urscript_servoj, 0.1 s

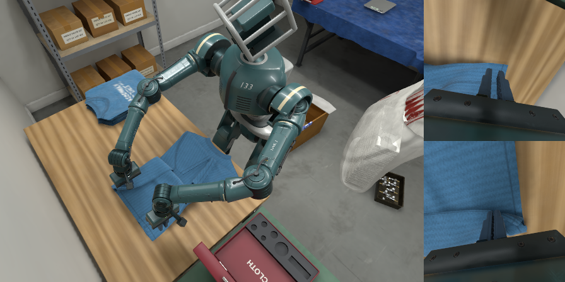R joints 80 8 -102 43 -88 72 -54, 612 -102 831, 4 1 -100, 100 -1 4, 2. L joints 86 24 -101 66 -95 69 -45, 609 153 884, 18 -1 -98, 98 1 18, 12. Torso joints 402. Base. Camera 700 539 1871, -40 -46 -80, -76 65 0
servoj([1.4033, 0.1401, -1.7821, 0.7422, -1.5308, 1.2496, -0.9447]) # right
rq_move(250) # right
servoj([1.5046, 0.4132, -1.7604, 1.1453, -1.6620, 1.2118, -0.7920]) # left
rq_move(228) # left
set_torso([0.402])
set_base([0.000, 0.000, 0.0000])

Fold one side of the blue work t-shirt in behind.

servoj([1.4113, 0.1441, -1.7820, 0.7597, -1.5342, 1.2489, -0.9315]) # right
rq_move(255) # right
